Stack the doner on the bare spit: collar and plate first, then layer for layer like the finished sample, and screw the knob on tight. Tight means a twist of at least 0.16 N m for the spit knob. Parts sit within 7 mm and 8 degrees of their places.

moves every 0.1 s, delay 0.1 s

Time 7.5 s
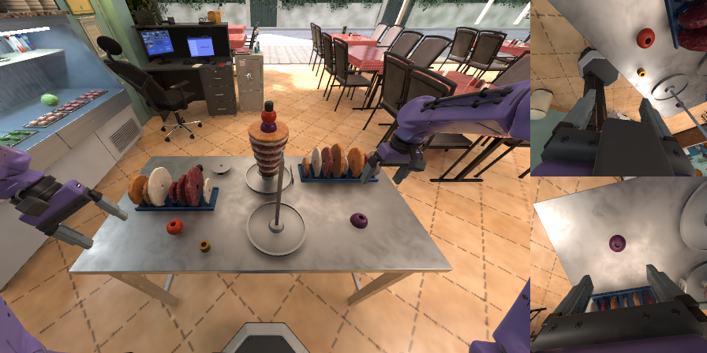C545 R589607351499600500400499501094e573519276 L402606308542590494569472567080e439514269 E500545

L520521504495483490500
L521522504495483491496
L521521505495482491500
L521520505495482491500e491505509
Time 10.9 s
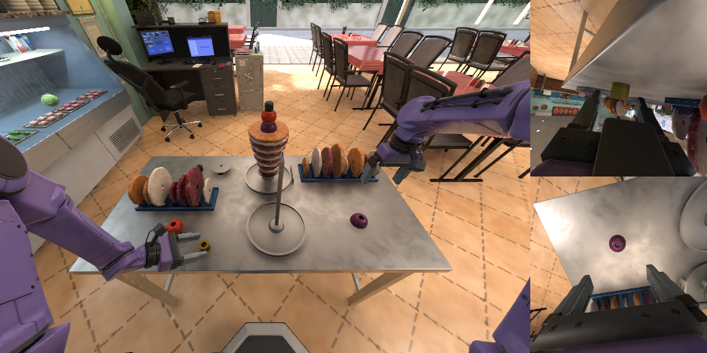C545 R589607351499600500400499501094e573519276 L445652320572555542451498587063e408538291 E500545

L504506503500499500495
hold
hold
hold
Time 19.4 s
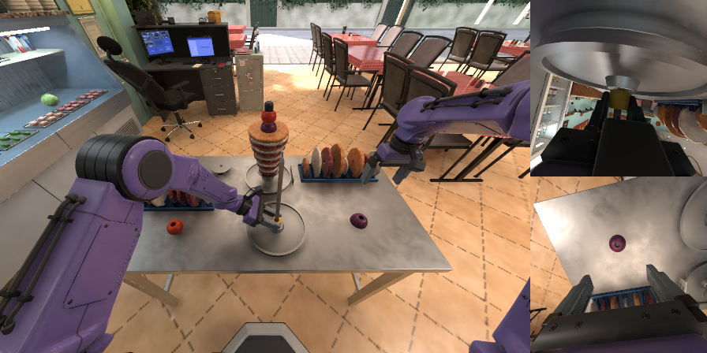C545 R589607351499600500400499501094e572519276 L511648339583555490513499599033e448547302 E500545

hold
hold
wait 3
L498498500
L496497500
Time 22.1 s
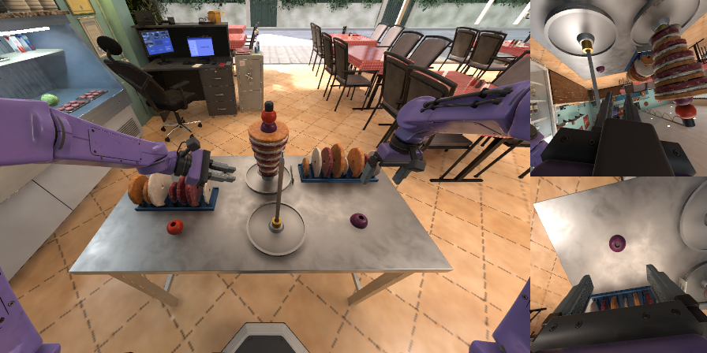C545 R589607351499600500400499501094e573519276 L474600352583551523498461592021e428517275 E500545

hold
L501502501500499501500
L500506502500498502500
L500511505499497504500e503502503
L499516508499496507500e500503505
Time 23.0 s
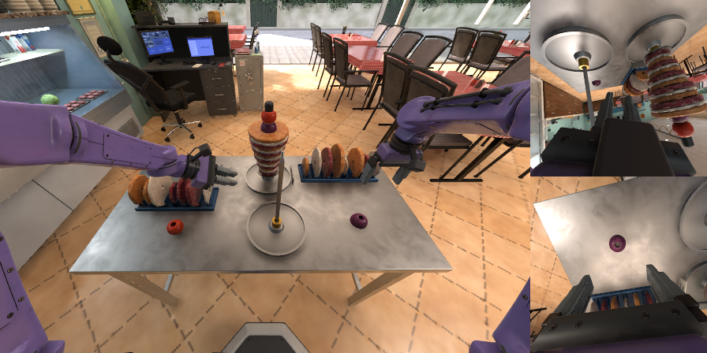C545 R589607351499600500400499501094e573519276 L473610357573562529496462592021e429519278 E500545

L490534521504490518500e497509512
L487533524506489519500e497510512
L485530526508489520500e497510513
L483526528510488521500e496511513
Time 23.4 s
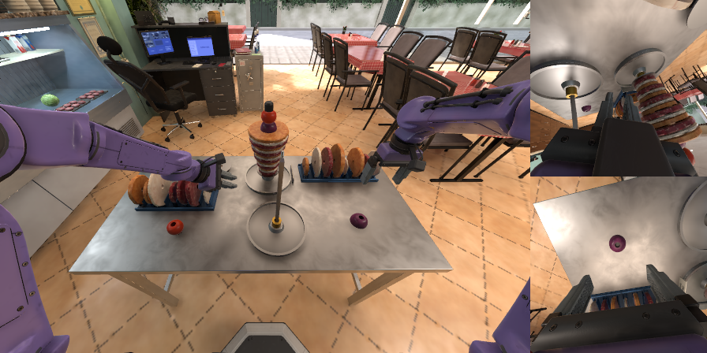C545 R589607351499600500400499501094e573519276 L468623365553574541494456589021e427522282 E500545

L482519529512488521500e496512513
L482513530514487520500
L483506531516487518500
L483499530518487517500
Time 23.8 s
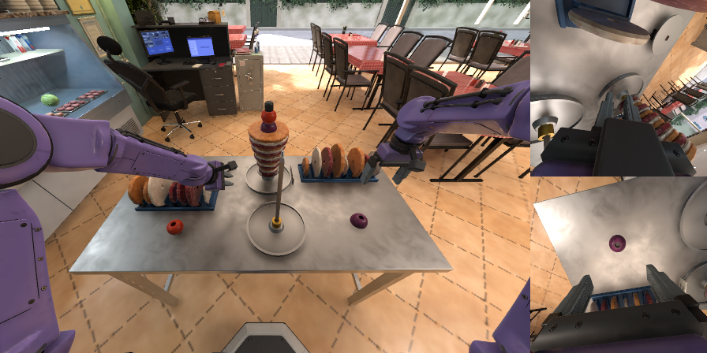C545 R589607351499600500400499501094e573519276 L462630376526577558494441580021e426527287 E500545

L484492529519487516500e492515512
L486487526519487514500e493514512
L487484522519487511500e495514511
L488481519518488509500e496512510
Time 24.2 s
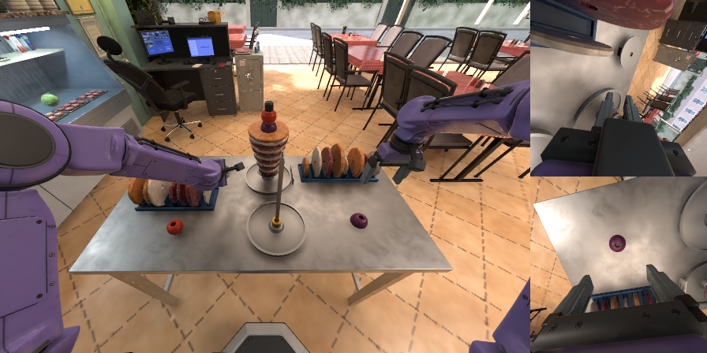C545 R589607351499600500400499501094e573519276 L456627387501564577495423564021e424532292 E500545

L490480515517488507500e496512508
L491480512515489505500e497510507
L493483508513491504500e498509506
L494485506511492503500e499507505
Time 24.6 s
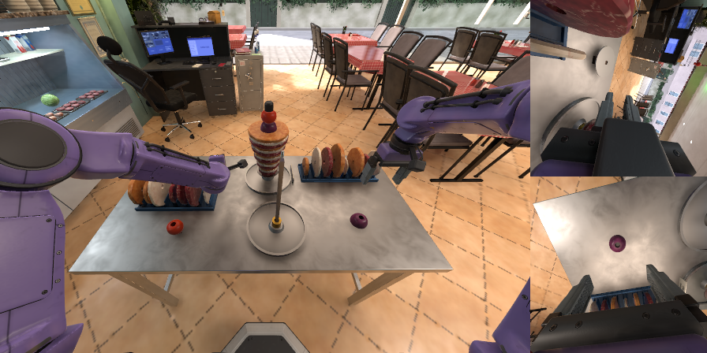C545 R589607351499600500400499501094e573519276 L452619392484546587494411546021e423536295 E500545

L495489503509494502500e499506504
L496492502506496501500e499504503
Le499502502
L499498500501499500500
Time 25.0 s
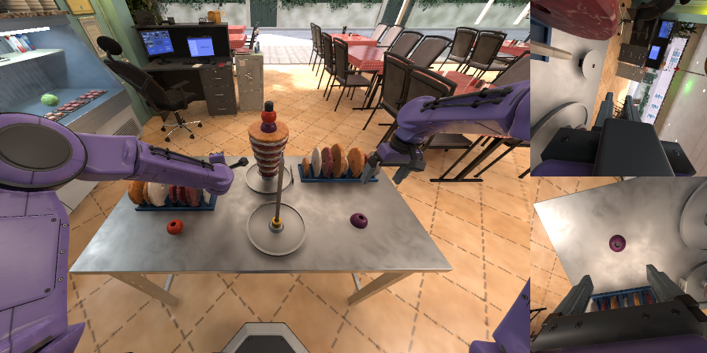C545 R589607351499600500400499501094e573519276 L451615393477536590493407536021e422539297 E500545

L500500500
hold
L500500500
hold
L500500500
L500502501
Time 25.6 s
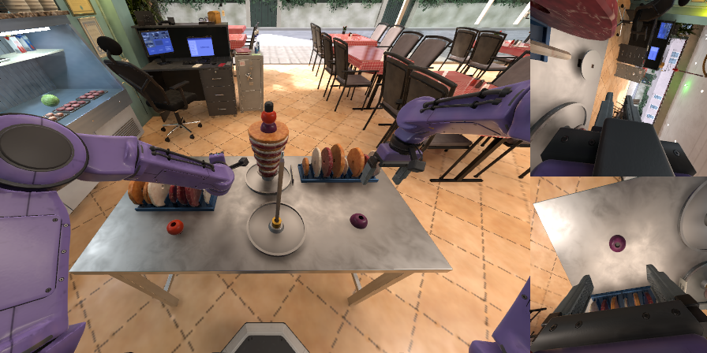C545 R589607351499600500400499501094e573519276 L450615393477536590493407535021e422539297 E500545

L500507504501498500500
L501515507501497500500
L501524510501495501500
L502532514501494501500
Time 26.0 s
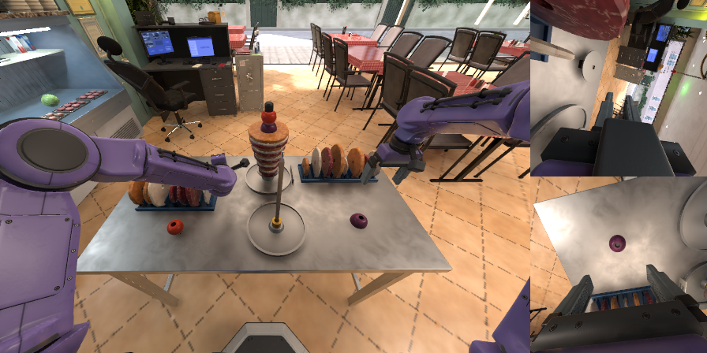C545 R589607351499600500400499501094e573519276 L451619395474535590492406534021e424541299 E500545

L502537516502493501500
L502539517502493500500
L502537517502493500503
L501535517502494500500
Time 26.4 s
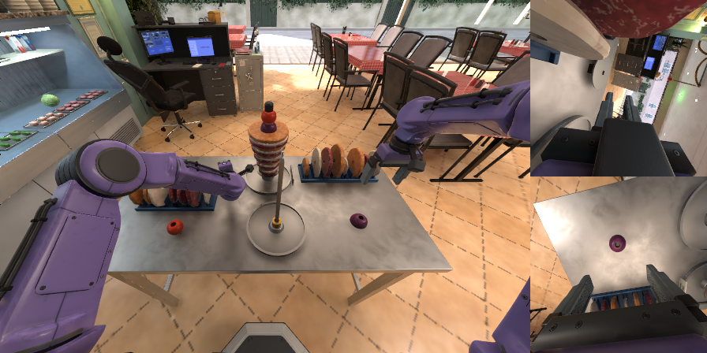C545 R589607351499600500400499501094e572519276 L451632401466533588490406532023e432553306 E500545

L500532515501495501496
L499528514
L499524513500499500500
L498521512
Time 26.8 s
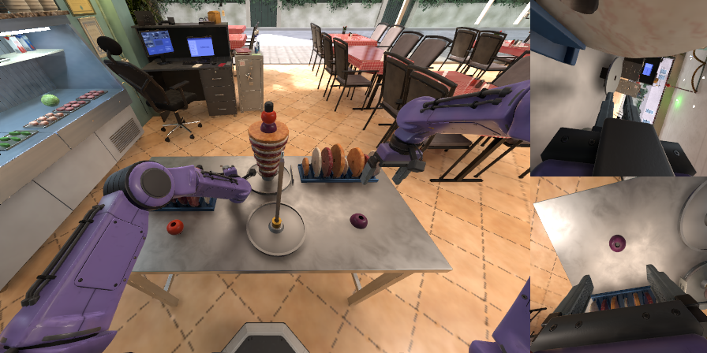C545 R589607351499600500400499501094e572519276 L451643406460532586489405530020e438567310 E500545

L499518510
L499514507
L499509504
hold
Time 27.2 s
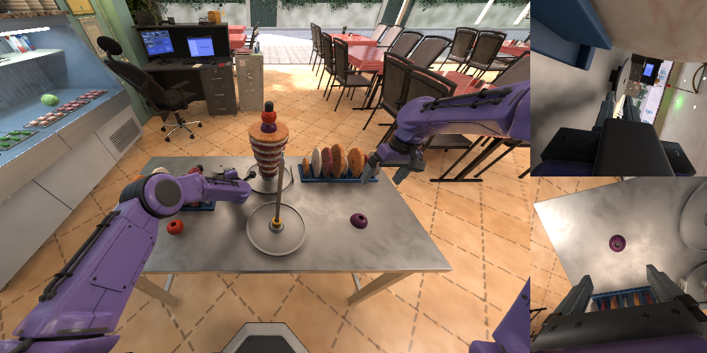C545 R589607351499600500400499501094e573519276 L451651410460532586489405530020e440576310 E500545

L500501500
L500500500
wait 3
L500501500
L499501501
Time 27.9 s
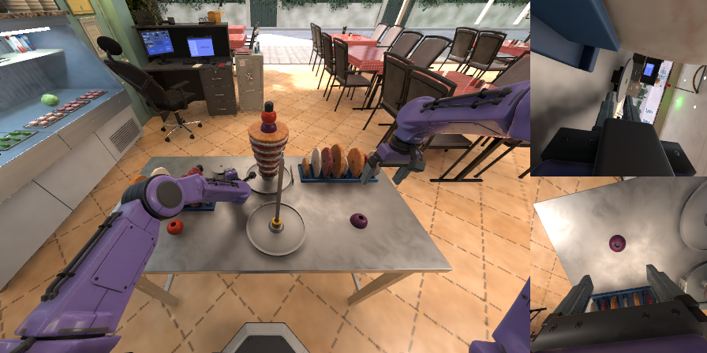C545 R589607351499600500400499501094e573519276 L451651411461532586489405530020e440577311 E500545

L498503504
L496504506
L496505508
L496503509
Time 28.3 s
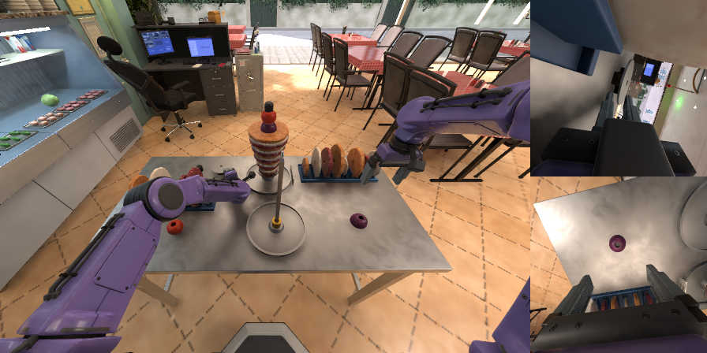C545 R589607351499600500400499501094e573519276 L450653412461532586489405530020e440579311 E500545

L496500509501500500500
L495499508
L496499506
L498500504
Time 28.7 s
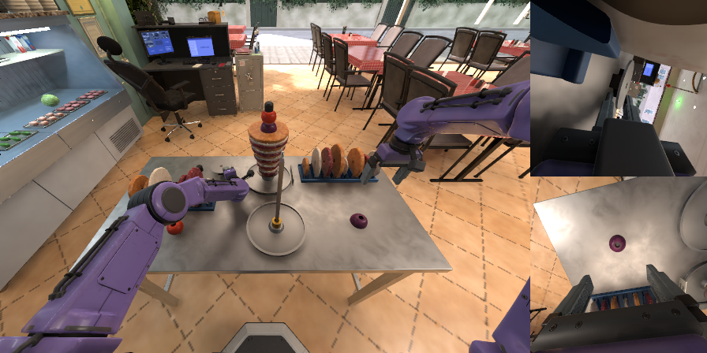C545 R589607351499600500400499501094e573519276 L448653416460531586489405529020e440582310 E500545

L500501502
hold
L500500500
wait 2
L499500500500500500493
hold
L500500500
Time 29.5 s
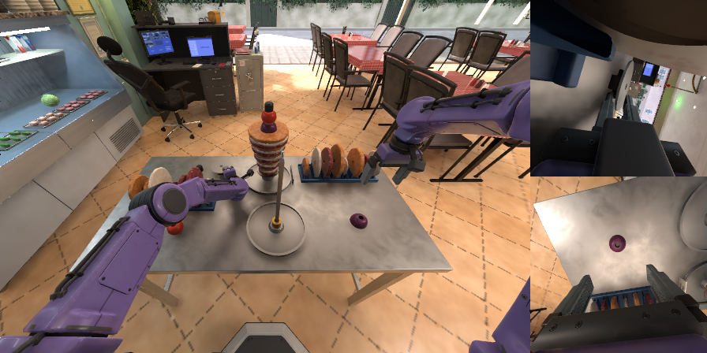C545 R589607351499600500400499501094e573519276 L448653417461531586489405529020e440584310 E500545

L500500500500500500504
hold
hold
L500499500500500500495
hold
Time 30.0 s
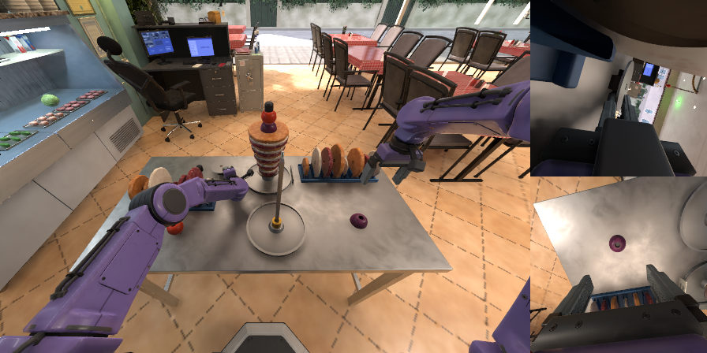C545 R589607351499600500400499501094e573519276 L448653417461531586489405529014e440584310 E500545

L500499500500500500497
hold
hold
hold
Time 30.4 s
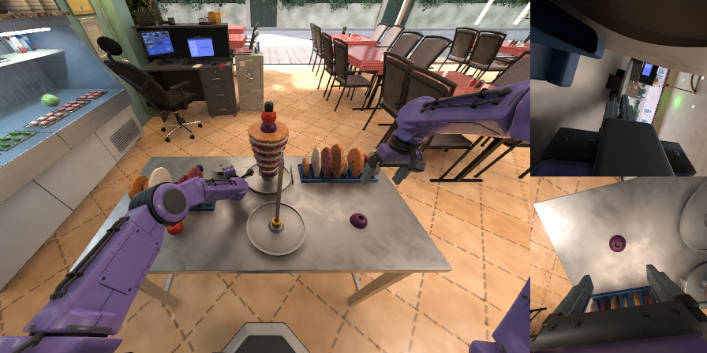C545 R589607351499600500400499501094e572519276 L447652417460530587489405528007e440584311 E500545

L500503499498500499497
hold
L500504499498500499500
hold
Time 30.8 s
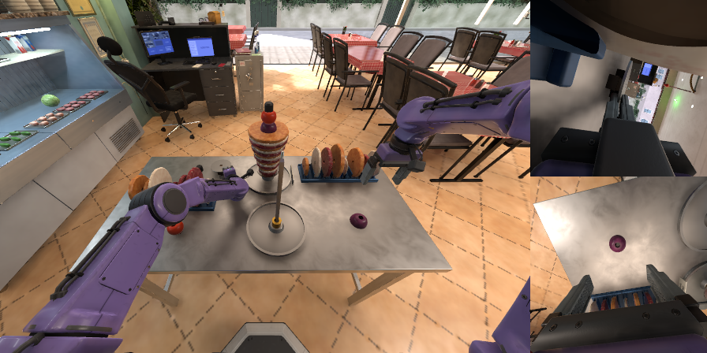C545 R589607351499600500400499501094e572519276 L447652417460530587489405528007e440583311 E500545

L500503499
hold
L501500499499500500500
L501498499
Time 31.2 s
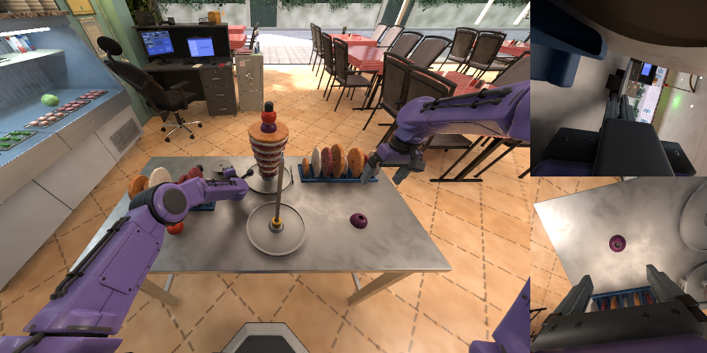C545 R589607351499600500400499501094e572519276 L448652417460529587490404528007e440583311 E500545

L501494499501500500500
L501492499502500501500
L502489499504500502504
L502486499507500504500
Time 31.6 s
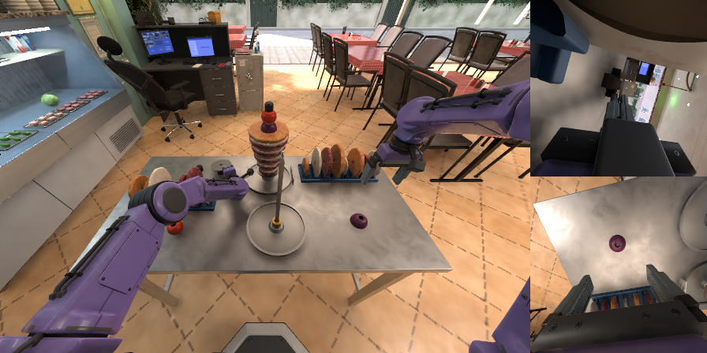C545 R589607351499600500400499501094e573519276 L448650417460526588491404525005e440582310 E500545

L501483499510500505504
L500480500512500505500
L499483500511500505500
L500487499508500503500
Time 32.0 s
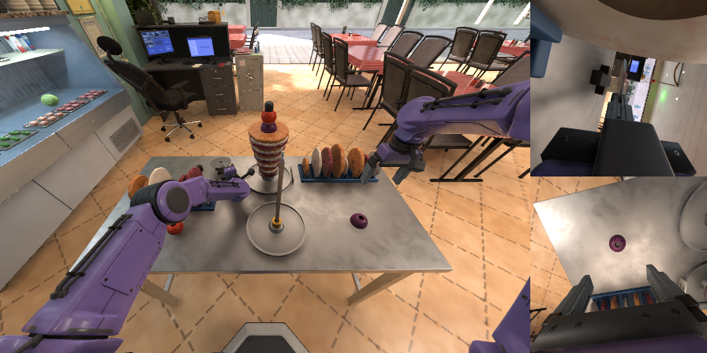C545 R589607351499600500400499501094e573519276 L448644416459515590496401514004e443581310 E500545

L500493499
L500496499502500501500
hold
hold
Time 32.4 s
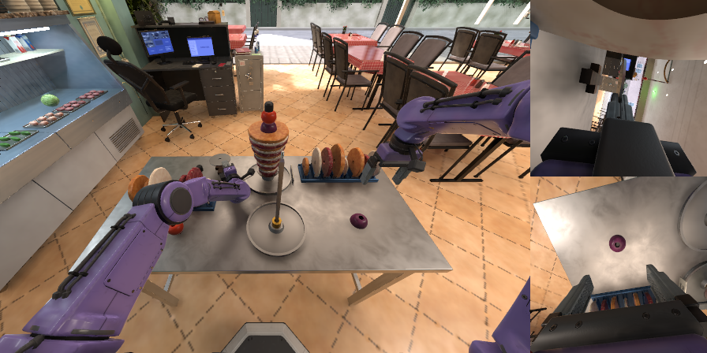C545 R589607351499600500400499501094e573519276 L448641416459508591498400508004e444581310 E500545

L500499500
hold
L500498499
L499496498501501501500
L497488496502502501500
L496478492502504501500
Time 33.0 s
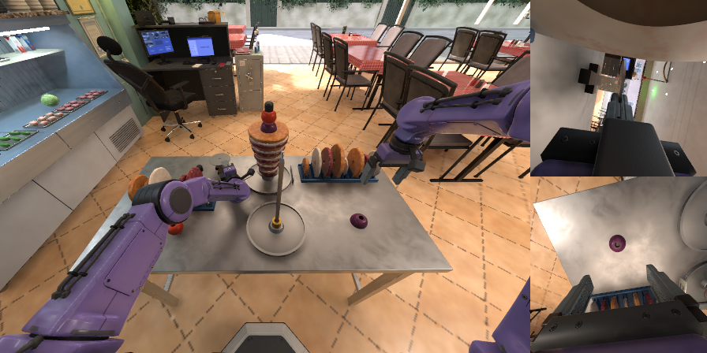C545 R589607351499600500400499501094e573519276 L448640416459507591499400507004e444580310 E500545

L495466487503507501500
L494458484504509502500
L493453482505510502500
L496453482504511501500
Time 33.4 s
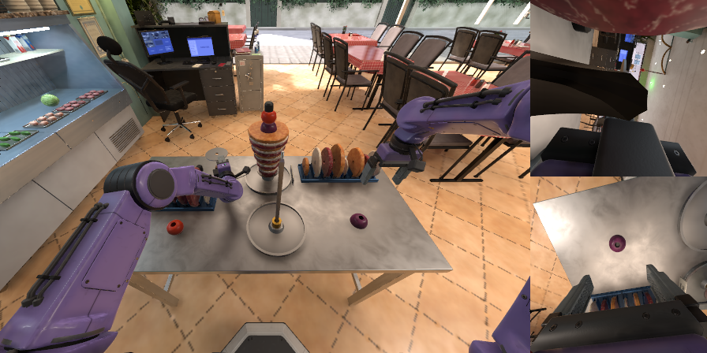C545 R589607351499600499400499501094e573519276 L446628411468503595501400504004e439566309 E500545

L500456481503514501500
L507460481502516501500
L513463481502518501500
L516465481501519500500
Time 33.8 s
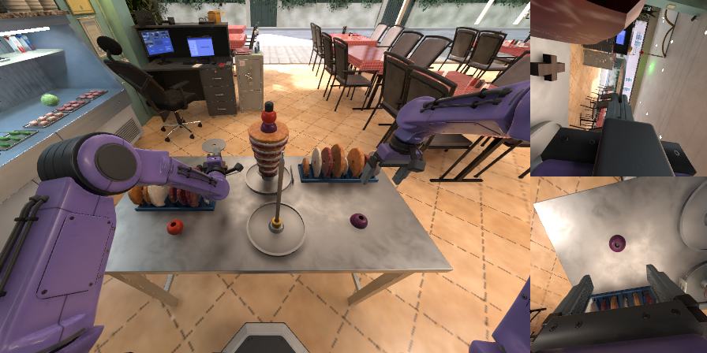C545 R589607351499600499400499501094e573519276 L447612404486500599502400501004e433548303 E500545

L517466481501520500500
L518466482501520500500
L518466482501520500500
L518467482501520500500
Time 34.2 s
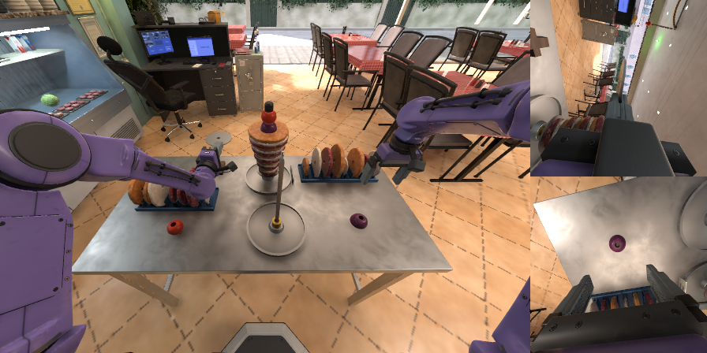C545 R589607351499600499400499501094e573519276 L454600397512500599502400500004e425536296 E500545

L517467481501520500500
L517468480501520500500
L517467479500520500500
L518467478500520500500
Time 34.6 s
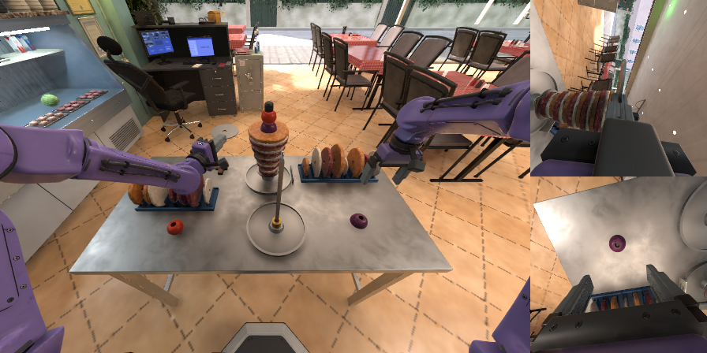C545 R589607351499600499400499501094e573519276 L460588390537500593502400499004e414530287 E500545

L519468475501520500500
L521470471501520500500
L524473465501519500500
L526476459501519500500
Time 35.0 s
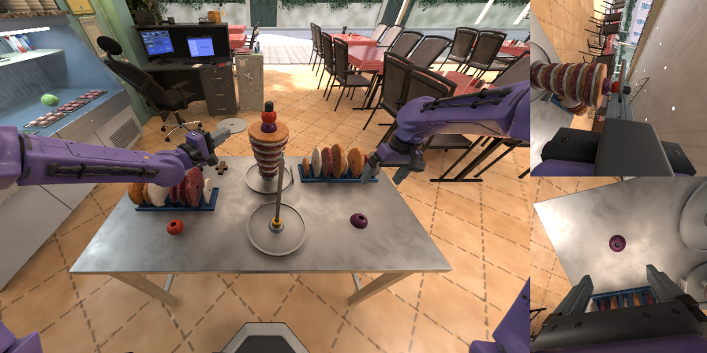C545 R589607351499600499400499501094e573519276 L468577381559500580502400499004e403528278 E500545

L529478455501518500500
L530479454501518500500
L530479453501518499500
L530478453500519499500
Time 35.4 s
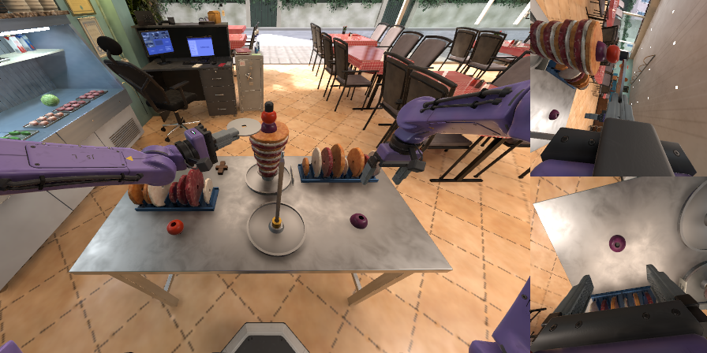C545 R589607351499600500400499501094e573519276 L479569364576500565502400498004e396527269 E500545

L529479454500518500500
L528482457500516500500
L526488461501512500500
L524495467501508499500e494504496
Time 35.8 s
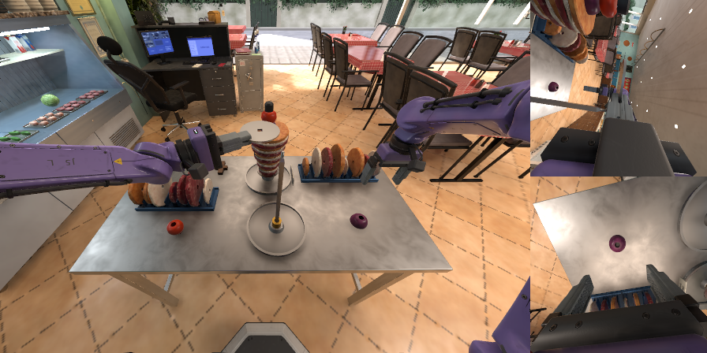C545 R589607351499600500400499501094e573519276 L489562347588501547502400498004e394525263 E500545

L522500472501505499500e488512502
L519503477e486515506
L517503481e488514507
L515503484e491512508
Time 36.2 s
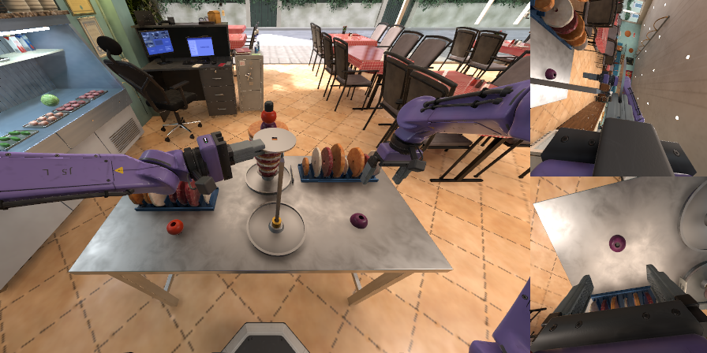C545 R589607351499600500400499501094e573519276 L496562338591500542501400497004e391527262 E500545

L512503488e493511507
L507501492e494509506
L503500496e495507504
L501499498
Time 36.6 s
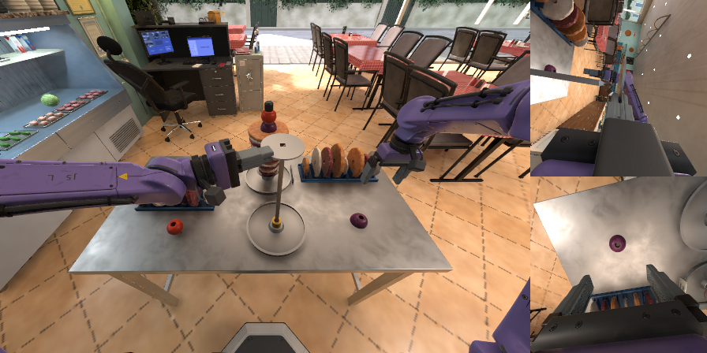C545 R589607351499600500400499501094e572519276 L501563333591500541501400497004e388531265 E500545

hold
hold
L500499500500500499500
hold
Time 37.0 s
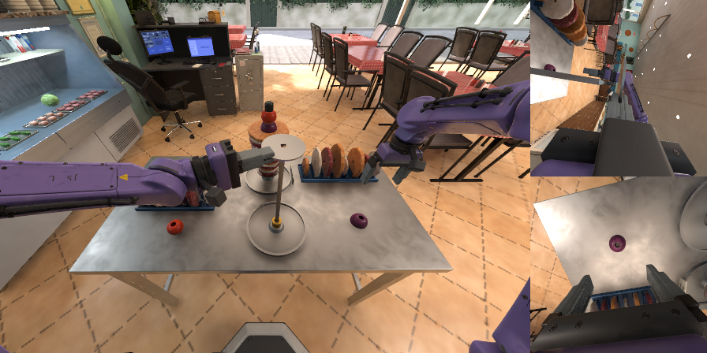C545 R589607351499600500400499501094e572519276 L501563333591500541501400497004e387532265 E500545

hold
L499500499e497505501
L499501499e494508503
L499503498500500499500e493510504
L499505499e495508504
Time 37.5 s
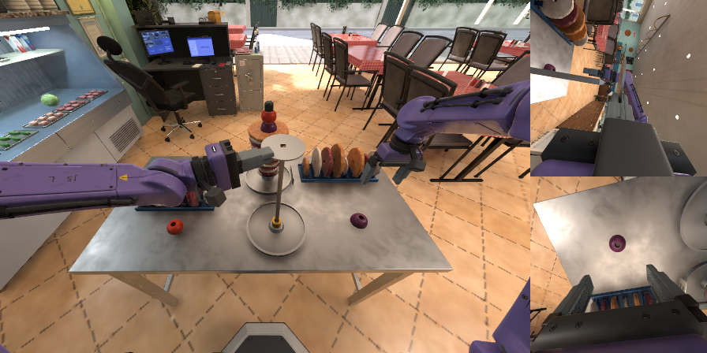C545 R589607351499600500400499501094e572519276 L501564333591500541501400498004e386533266 E500545

L500508499e498506505
L501509499
L501510499
L500511499500500500500
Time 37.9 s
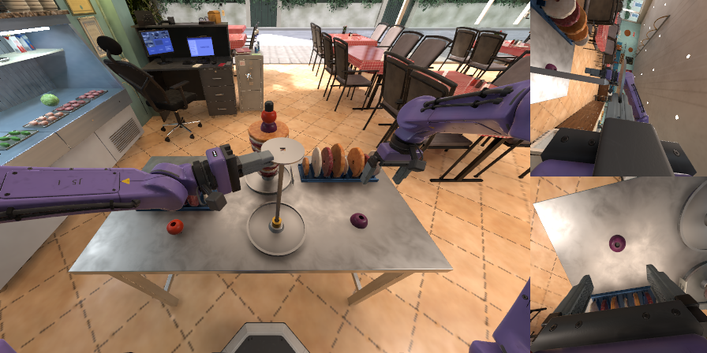C545 R589607351499600500400499501094e573519276 L501566333591499541500400498004e385536267 E500545

L499511499
L499510499
L500507500
hold
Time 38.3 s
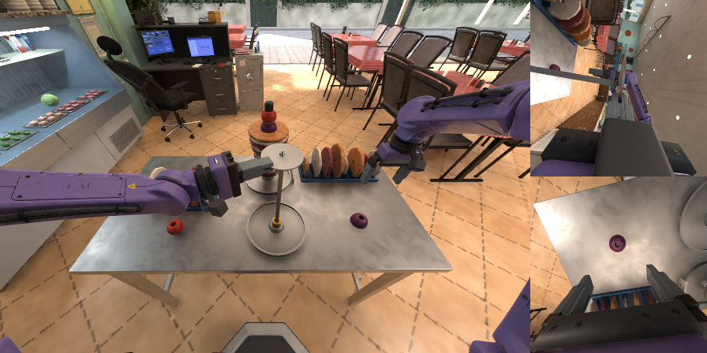C545 R589607351499600500400499501094e573519276 L501571333591500541500400498004e386537269 E500545

hold
L500499499
hold
hold
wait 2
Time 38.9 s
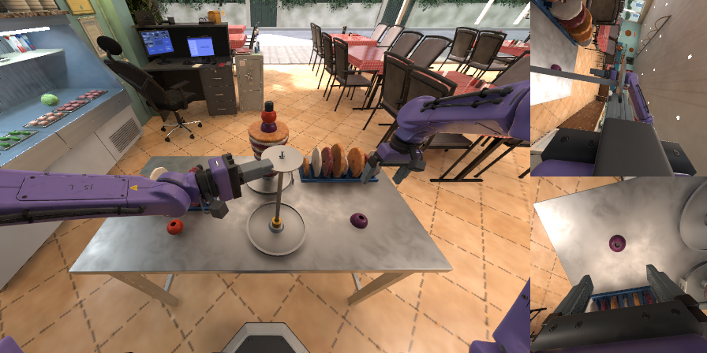C545 R589607351499600500400499501094e573519276 L501572333591500541501400498004e386537270 E500545

L500500500
L500501500
L500503500
L500504500
L499506500
L499506500
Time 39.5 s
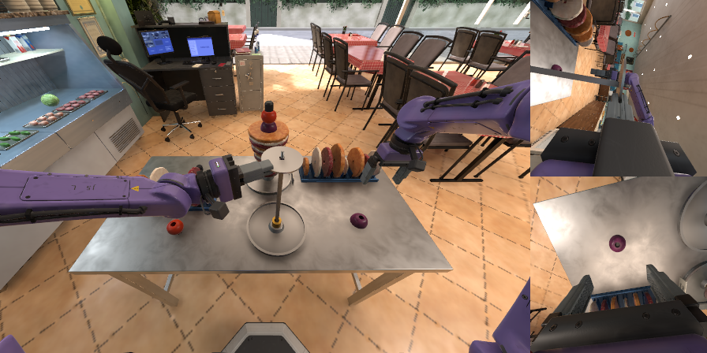C545 R589607351499600500400499501094e573519276 L501573333591500541501400498004e386537270 E500545

L499507500
L499508500
L499510500
L499512500
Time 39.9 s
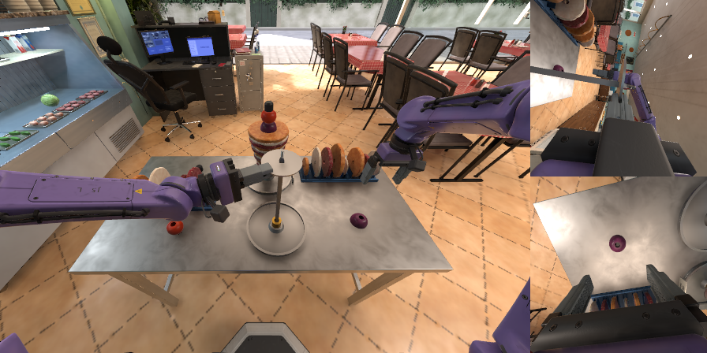C545 R589607351499600500400499501094e572519276 L501576333591500541501400498004e386538272 E500545

L499513499
L499511499
L499506499
L499503500
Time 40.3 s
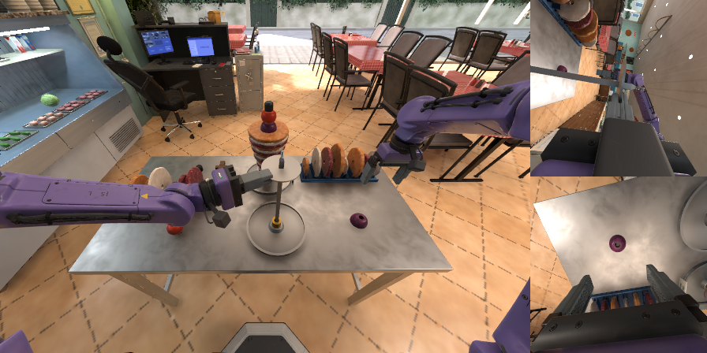C545 R589607351499600500400499501094e572519275 L501580333591500541500400498004e386539274 E500545

hold
hold
hold
L499500500
L500502499
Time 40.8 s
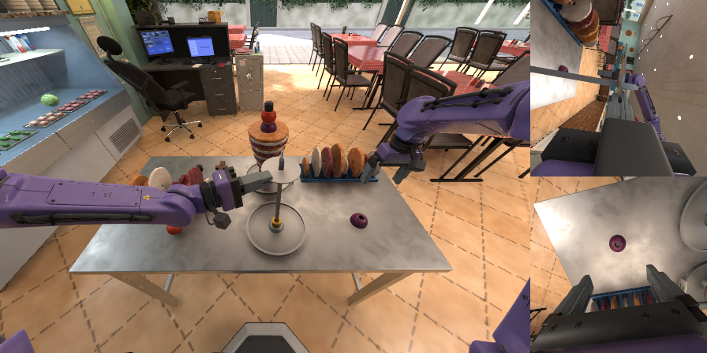C545 R589607351499600500400499501094e572519276 L501581333591500541501400498004e387540275 E500545

L500508499
L500515499
L500523500
L500529500
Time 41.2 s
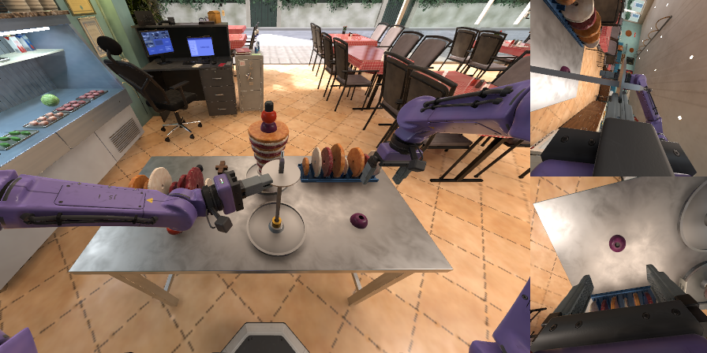C545 R589607351499600500400499501094e573519276 L501585333591500541500400498004e387541277 E500545

L500533500
L500535500
L501536499
L501537499
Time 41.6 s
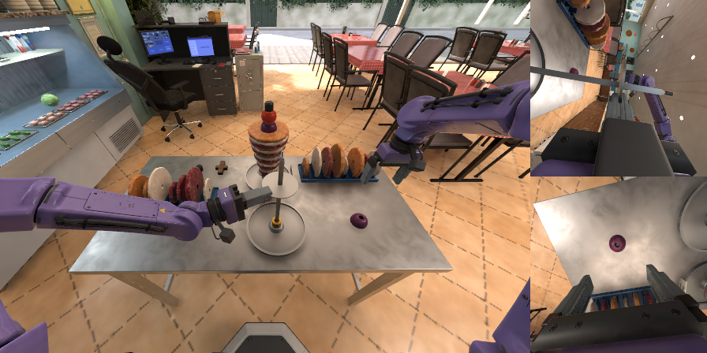C545 R589607351499600500400499501094e573519276 L501598333591500541500400498004e389546283 E500545

L501537500
L501537501
L501537500
L501536500
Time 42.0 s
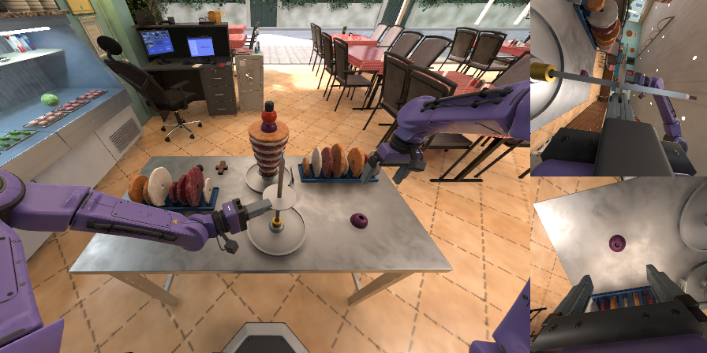C545 R589607351500600500400500501094e573519276 L502612333591499541500400498004e392554291 E500545

L501536501
L500536501499500501500
L500535500
L499533500499500502500
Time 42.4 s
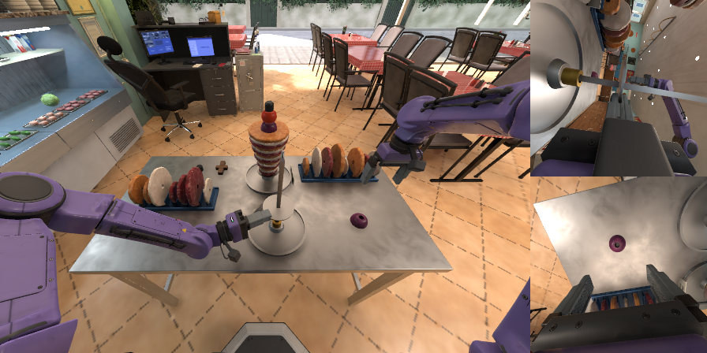C545 R589607351500600500400500501094e573519276 L502626333591500541501400499004e395563297 E500545

L499528500499500502500e505518507
L499524501499500502500e504515505
L500520500e503514504
L500518500500500501500
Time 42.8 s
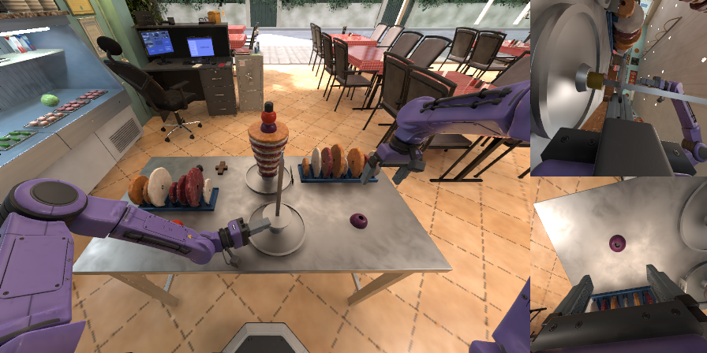C545 R589607351499600500400499501094e573519276 L501636333591503541503400500004e398570300 E500545

L501514500
L500510500
L500505500500499500500
L499502500
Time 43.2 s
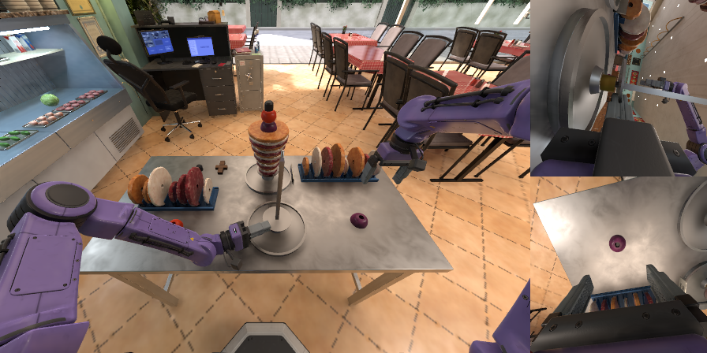C545 R589607351499600500400499501094e573519275 L501641333591504541504400500004e399574301 E500545

hold
hold
hold
L500500500500500500514
hold
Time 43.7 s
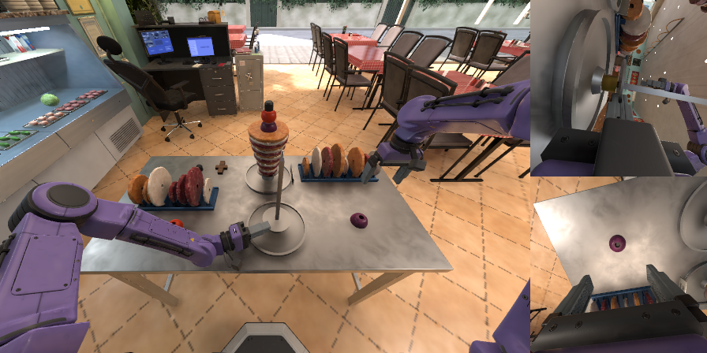C545 R589607351499600500400499501094e572519275 L501642333591504541505400501004e399574301 E500545

hold
hold
L499500499
L496499498
L492499495
